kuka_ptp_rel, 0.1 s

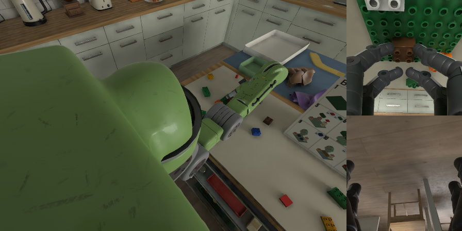R joints 52 -15 42 90 122 136 67, 306 -528 824, 3 -21 -98, 99 12 0, 126, tips 18 -74 147, 18 74 147, -18 74 147, -18 -74 147. L joints 19 29 47 27 16 -125 38, 575 488 908, -14 44 -89, -95 -32 -1, 21, tips 18 17 147, 18 -20 147, -18 -9 145, -18 10 144. Torso joints 670. Base. Head 67 52. Camera 62 68 1510, 24 57 -79, 92 -39 0

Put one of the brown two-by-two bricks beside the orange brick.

L: PTP_REL {A1 -0.05, A2 0.04, A3 0.09, A4 -0.05, A5 0.08, A6 -0.15, A7 0.10}
L: GRIP(6.5)
L: SET_index({index_x 0.0, index_y 1.4, index_z 0.0})
L: SET_middle({middle_x 0.0, middle_y 1.6, middle_z -0.5})
L: SET_ring({ring_x 0.0, ring_y -1.0, ring_z -0.1})
